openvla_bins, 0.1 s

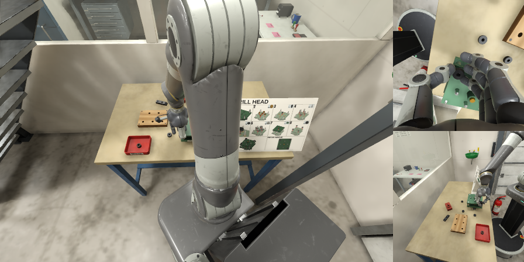R -85 5 819, -1 58 81, -31 -78 55, 18, tips 0 -19 174, 30 12 176, 0 22 179, -30 15 176. Base. Head -36 55. Camera 795, 0 -57 -82

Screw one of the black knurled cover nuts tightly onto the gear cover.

128 128 128 128 151 160 0 128 129 128 128 127 129 128 127 128 128 127 128 128 128 128 128 128
